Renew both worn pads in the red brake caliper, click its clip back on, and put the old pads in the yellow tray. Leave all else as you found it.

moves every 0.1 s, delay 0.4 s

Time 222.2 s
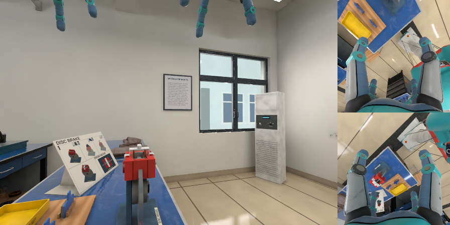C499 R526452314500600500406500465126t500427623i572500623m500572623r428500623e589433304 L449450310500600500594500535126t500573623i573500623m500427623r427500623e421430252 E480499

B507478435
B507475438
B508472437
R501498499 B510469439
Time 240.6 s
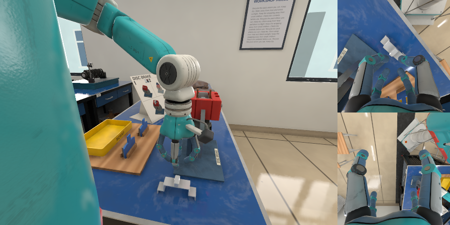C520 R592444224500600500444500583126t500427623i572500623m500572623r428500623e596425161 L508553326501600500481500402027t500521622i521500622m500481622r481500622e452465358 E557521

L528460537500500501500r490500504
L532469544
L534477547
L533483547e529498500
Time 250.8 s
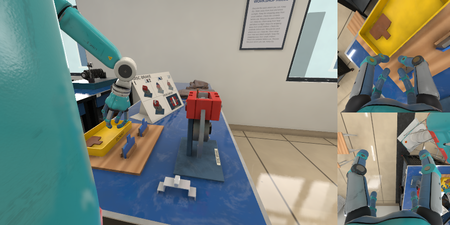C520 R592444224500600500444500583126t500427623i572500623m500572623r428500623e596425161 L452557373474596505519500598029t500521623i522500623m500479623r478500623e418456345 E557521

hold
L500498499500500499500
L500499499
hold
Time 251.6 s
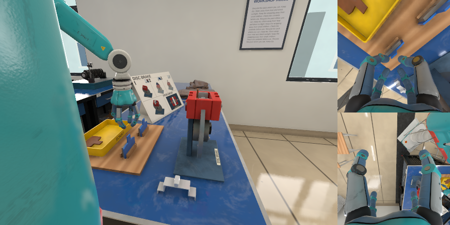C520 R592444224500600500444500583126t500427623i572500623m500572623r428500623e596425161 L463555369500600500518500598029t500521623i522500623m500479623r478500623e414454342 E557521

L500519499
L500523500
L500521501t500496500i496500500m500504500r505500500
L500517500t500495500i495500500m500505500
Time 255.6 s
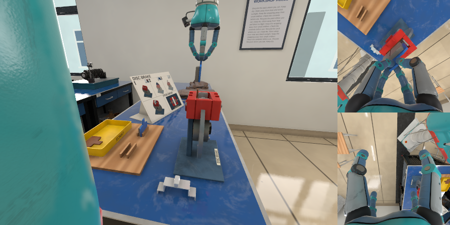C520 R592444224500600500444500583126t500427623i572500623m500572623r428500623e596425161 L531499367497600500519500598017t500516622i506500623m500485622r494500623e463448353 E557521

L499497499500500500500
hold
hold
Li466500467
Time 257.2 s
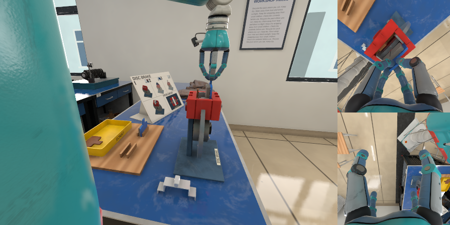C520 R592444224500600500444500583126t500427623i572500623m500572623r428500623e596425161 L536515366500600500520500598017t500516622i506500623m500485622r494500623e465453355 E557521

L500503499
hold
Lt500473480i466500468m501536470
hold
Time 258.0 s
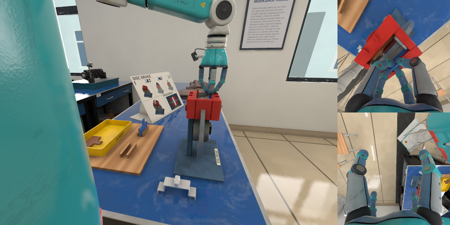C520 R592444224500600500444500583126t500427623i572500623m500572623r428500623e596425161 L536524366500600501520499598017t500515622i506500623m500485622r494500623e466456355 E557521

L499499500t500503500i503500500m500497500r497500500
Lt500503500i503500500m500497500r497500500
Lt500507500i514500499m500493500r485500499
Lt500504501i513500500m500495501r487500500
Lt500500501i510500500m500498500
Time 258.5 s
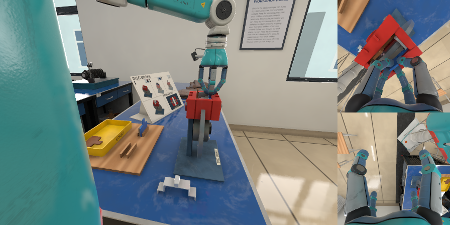C520 R592444224500600500444500583126t500427623i572500623m500572623r428500623e596425161 L536524366500600501520499598022t500518623i509500623m500483622r492500623e466456355 E557521

L499496499t500498500
L499489499m500501500
L497481500i503500501
L488476502
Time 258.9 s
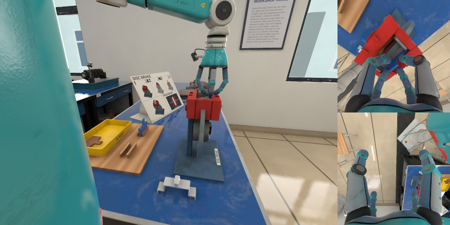C520 R592444224500600500444500583126t500427623i572500623m500572623r428500623e596425161 L536524366500600501520500598033t500523623i519500622m500477623r480500623e466456355 E557521

L478476503i500500501
L476484504500499499500
L480494503i499500500
L489499502
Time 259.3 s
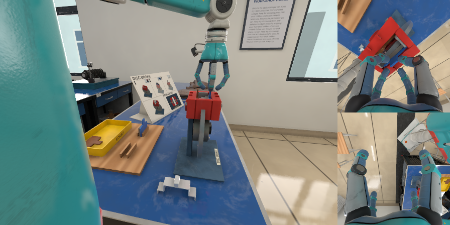C520 R592444224500600500444500583126t500427623i572500623m500572623r428500623e596425161 L534518367500600501520500598030t500522623i522500623m500478623r478500623e463453355 E557521

hold
L499498500
hold
hold
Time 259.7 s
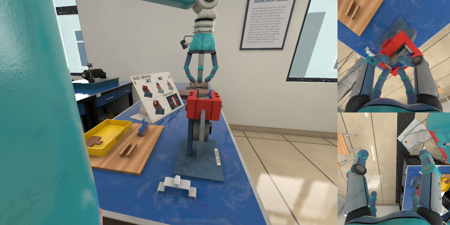C520 R592444224500600500444500583126t500427623i572500623m500572623r428500623e596425161 L526514368501600501519499598030t500522623i522500624m500478623r478500623e456452355 E557521

hold
L500498500
hold
L499500499
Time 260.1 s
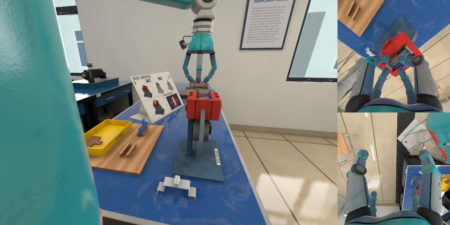C520 R592444224500600500444500583126t500427623i572500623m500572623r428500623e596425161 L526514368500600501519499598030t500522623i521500623m500478623r478500623e455452355 E557521

L499509499499500500500
L499518500t500496501i495500500m500503501r505500500
L500519501i494500500m500504501r506500500
L500515500t500495500i494500500m500505500
L500508499t500494499i494500499m500506499r506500499
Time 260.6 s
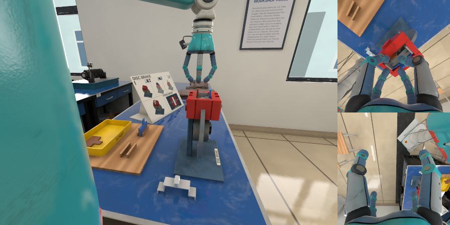C520 R592444224500600500444500583126t500427623i572500623m500572623r428500623e596425161 L526515368500600500519500598030t500522623i521500623m500478623r478500623e455453355 E557521

Lt500494499i494500499m500507499r506500499
Lt500499500i494500500m500501500r505500500
Li495500500r505500500
L499499500i495500500r505500500
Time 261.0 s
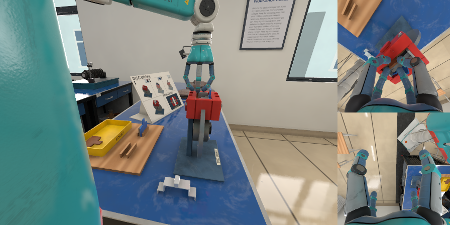C520 R592444224500600500444500583126t500427623i572500623m500572623r428500623e596425161 L526523368500600500519500598022t500517624i516500624m500481624r483500623e456455356 E557521

Li494500500m500501499r505500500
Lr505500500
Li500500499r505500500
Lt500493497i491500495m500509496r507500496
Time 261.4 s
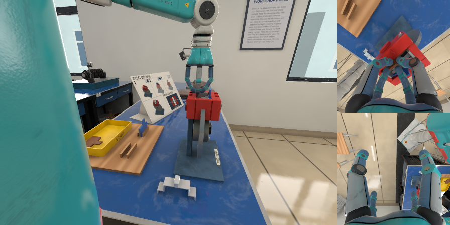C520 R592444224500600500444500583126t500427623i572500623m500572623r428500623e596425161 L526523368500600500519500598022t500517624i510500623m500482624r489500623e456455356 E557521

Lt500482490i475500482m500524486r522500483
Lt500477486i468500475m500531479r528500476
Lt500479487i470500476m500530480r527500478
L500491499
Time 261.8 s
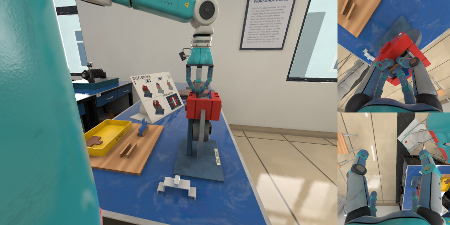C520 R592444224500600500444500583126t500427623i572500623m500572623r428500623e596425161 L526523368500600500519500598022t500517624i509500624m500482624r493500624e456455356 E557521

L500480500i471500477m500529481e499492498
L499468500e498488497
L498459498e497486496
L490460501501500502500t500477484i468500472m500532477r529500474e494487496
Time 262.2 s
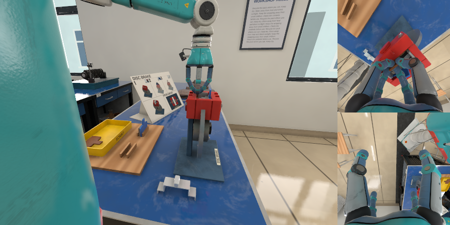C520 R592444224500600500444500583126t500427623i572500623m500572623r428500623e596425161 L526524368500600500519500598018t500515623i506500623m500483623r494500622e456455356 E557521

L476469509501500506500t500475482i465500468m500535473r532500470e488490496
L464487516501500509500t500472480i463500463m500538469r534500466
L457511520502500510500t500473480
L454526521503500511500
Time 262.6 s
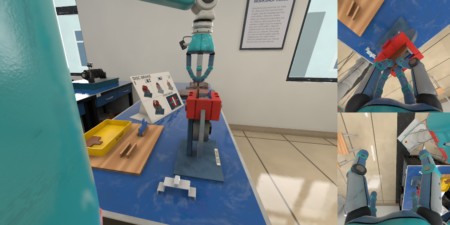C520 R592444224500600500444500583126t500427623i572500623m500572623r428500623e596425161 L526512368500600500519500598018t500515623i506500623m500483623r494500622e455451354 E557521

L451530521502500512500i463500464
L451528521502500512500
L452527521503500511500
L453527521503500511500
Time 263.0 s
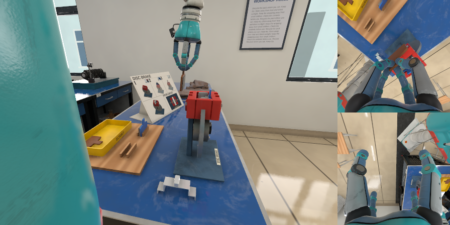C520 R592444224500600500444500583126t500427623i572500623m500572623r428500623e596425161 L512507375489599502519500598017t500514623i506500623m500484622r495500622e448449354 E557521

L454528521502500511500
L454529521502500511500
L454530521503500512500
L453530520503500512500e500508502
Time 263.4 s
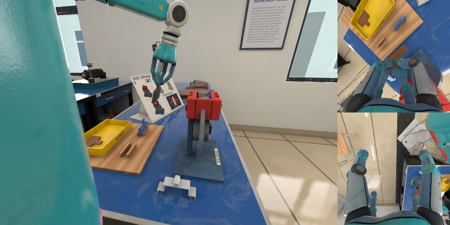C520 R592444224500600500444500583126t500427623i572500623m500572623r428500623e596425161 L487523385470595506519500598017t500514623i506500623m500484622r494500622e439454353 E557521

L453529519503500511500
L454528519503500511500
L454529519503500511500
L454528519502500511500
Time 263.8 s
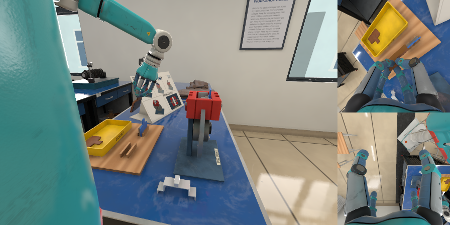C520 R592444224500600500444500583126t500427623i572500623m500572623r428500623e596425161 L469535393455589508519501598017t500514623i506500623m500484622r495500622e437458354 E557521

L456525518502500511500
L463520516503500509500
L474514511502501506500
L485507506501500504500
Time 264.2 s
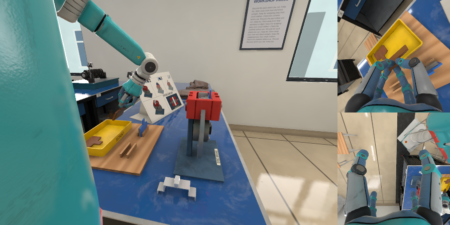C520 R592444224500600500444500583126t500427623i572500623m500572623r428500623e596425161 L446551403439579511518500598017t500514623i506500623m500484622r495500622e439466356 E557521

L494502502
hold
hold
hold
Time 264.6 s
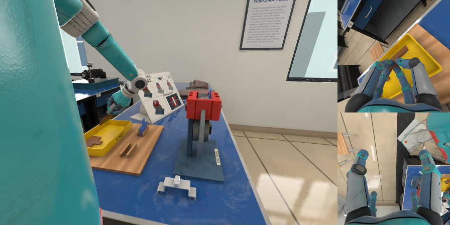C520 R592444224500600500444500583126t500427623i572500623m500572623r428500623e596425161 L431559409430570513519501598017t500514623i506500623m500484622r495500622e441472357 E557521

hold
L498508499
L497518499i463499463m501537469r534499467
L497522499m501537469
L498520499501500500500m501537469
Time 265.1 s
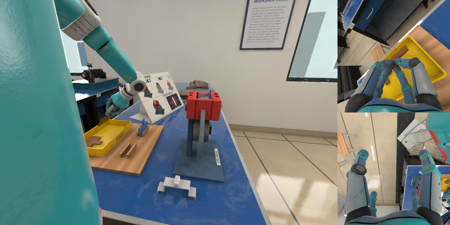C520 R592444224500600500444500583126t500427623i572500623m500572623r428500623e596425161 L430560410429570513518500598017t500514623i506500623m500484622r495500622e442473357 E557521

L499514499i463499463m501537469
L500508500i463499463m501537470r534499468
L500503500i463499463m501537470r534499468
Li463499463m502537469
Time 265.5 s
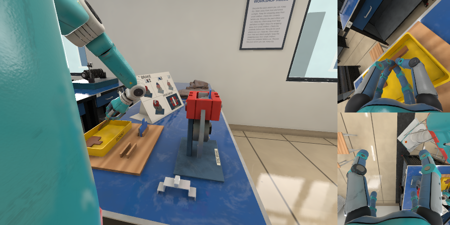C520 R592444224500600500444500583126t500427623i572500623m500572623r428500623e596425161 L429568409429570513518500598017t500514623i506500623m500484622r495500622e444480357 E557521

Li463499463m502537469
Li463499463m502537469r534499467
L499499500t500479486i469499474m501531479r528499477
Lt500492496i488500493m501512495r511500494
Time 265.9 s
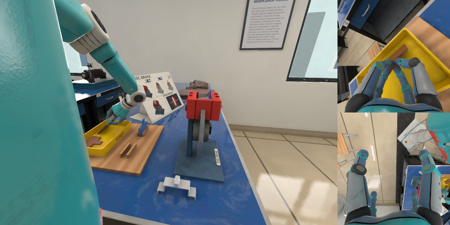C520 R592444224500600500444500583126t500427623i572500623m500572623r428500623e596425161 L429572410429570513518500598017t500514623i506500623m500484622r495500622e446482357 E557521

L500498499t500501500i501500500m500499500r499500500
Lt500502500i502500500m500498500r498500500
L500498500t500503499i503500499m500497499r498500499
Lt500503499i503500499m500497499r497500499
Lt500507500i514500500m500493500r486500500
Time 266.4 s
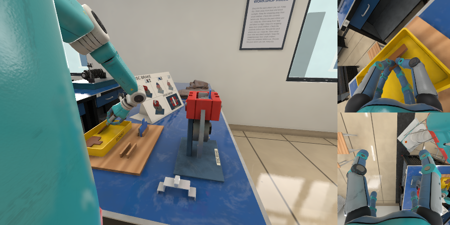C520 R592444224500600500444500583126t500427623i572500623m500572623r428500623e596425161 L429572410429570513518500598019t500515623i507500623m500483623r494500623e446482357 E557521

Lt500504501i512500501m500495501r484500500
Lt500501501m500498501r485500500
Lm500502500r490500499
L502494499t500499500i502500500
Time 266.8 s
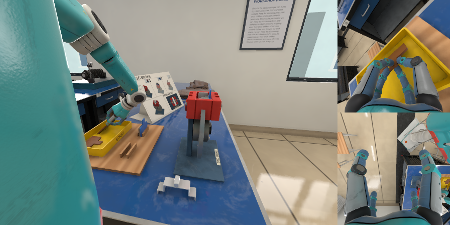C520 R592444224500600500444500583126t500427623i572500623m500572623r428500623e596425161 L430572410429570513518500598025t500518622i509500623m500480622r490500622e446482357 E557521

L507487498m500502500r499500500
L512479498500500499500r502500500e499482500
L515471497499501497500r504500501e495476499
L520471497498500493500r506500501e490475497
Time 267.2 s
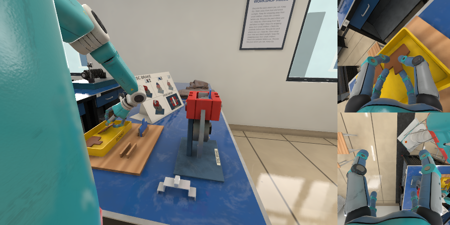C520 R592444224500600500444500583126t500427623i572500623m500572623r428500623e596425161 L430572409429570513518500598031t500521623i521500624m500477623r472500623e446481357 E557521

L527480498497500485500e489480497
L531488498496500480500r504500500
L532491499496500478500
L532492499495500478500
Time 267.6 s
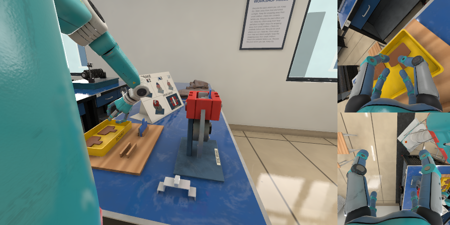C520 R592444224500600500444500583126t500427623i572500623m500572623r428500623e596425161 L435564409431571513519500598030t500521623i522500623m500478623r473500623e444475357 E557521

L531492498495500478500
L531492498496500478500
L531493498496500478500
L528494498496500480500
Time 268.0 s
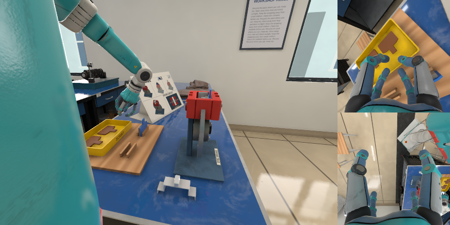C520 R592444224500600500444500583126t500427623i572500623m500572623r428500623e596425161 L450558408456590509519500598030t500521623i522500623m500478623r478500623e439467356 E557521

L521495498497500485500
L512497499498500490500
L505498500
L501498500
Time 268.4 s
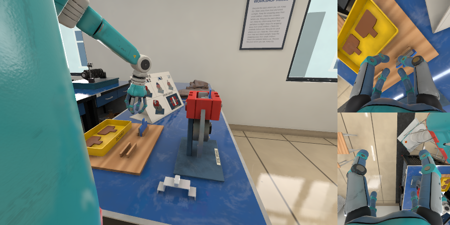C520 R592444224500600500444500583126t500427623i572500623m500572623r428500623e596425161 L465555407488599503519500598030t500521623i522500623m500478623r478500623e435465355 E557521

hold
hold
hold
L500509501
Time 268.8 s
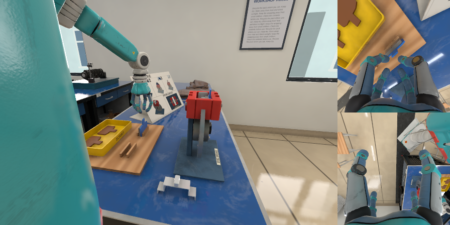C520 R592444224500600500444500583126t500427623i572500623m500572623r428500623e596425161 L470555407500600500519500598030t500521623i522500623m500478623r478500623e435466355 E557521

L500520502
L500524502
L500522502t500496500i495500500m500504500r504500500
L500517500t500495500m500505500r505500500
L499512500t500495500i494500500m500505500r505500500
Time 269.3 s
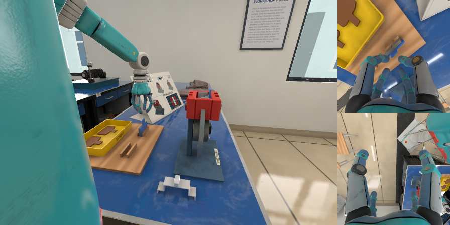C520 R592444224500600500444500583126t500427623i572500623m500572623r428500623e596425161 L471556408500600500519500598030t500521623i522500623m500478623r478500623e436467355 E557521

L499506500500499500500t500495500i494500500m500505500r506500500
Lt500500499i494500500m500501500r506500500
Li494500500r506500500
Lt500500499i494500499m500500499r506500499
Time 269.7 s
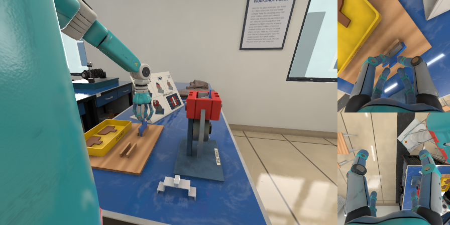C520 R592444224500600500444500583126t500427623i572500623m500572623r428500623e596425161 L471567408500600500519500598023t500518623i518500624m500481623r481500623e440474356 E557521

Lt500500501i494500499r506500499
Lt500501501i494500500r506500500
Li495500500
Li500500499r505500500
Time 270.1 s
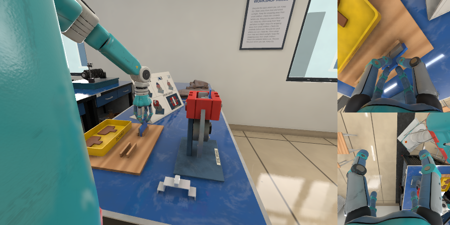C520 R592444224500600500444500583126t500427623i572500623m500572623r428500623e596425161 L471568408500600500518500598022t500517623i513500624m500482624r487500624e440474357 E557521

Lt500492497i490500494m500509496r509500495
Lt500481490i475500482m500524486r523500482
Lt500474483i465500469m500534475r532500469
Lt500480487i470500476m500528481r527500477
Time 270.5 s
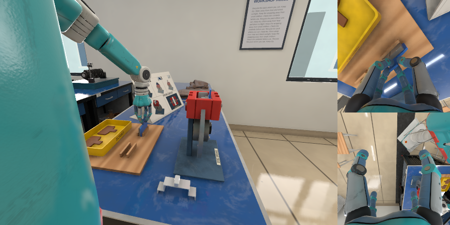C520 R592444224500600500444500583126t500427623i572500623m500572623r428500623e596425161 L471568408500600500518500598024t500518624i508500624m500481623r492500624e440474357 E557521

L499495500t500481488i471500477m500527482r526500479
L499486500
L500474500
L500460499
